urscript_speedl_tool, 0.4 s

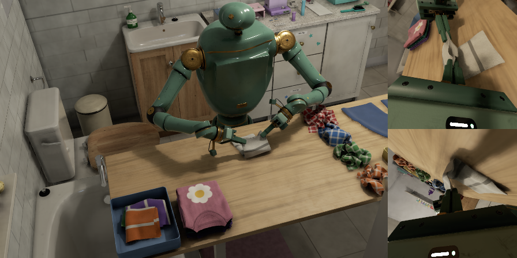R 138 1170 1382, 84 51 16, -50 65 57, 3. L 234 1169 1423, -77 47 -43, -1 66 75, 3. Base. Camera 1243, -4 62 79, 100 7 0

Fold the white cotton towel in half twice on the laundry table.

speedl(in_tool([-0.031, 0.042, -0.005, -0.04, 0.14, -0.39]), a=5) # right
rq_move(246) # right
speedl(in_tool([0.034, 0.036, 0.001, -0.09, -0.12, 0.39]), a=5) # left
rq_move(246) # left
set_base([0.000, 0.000, 0.000])
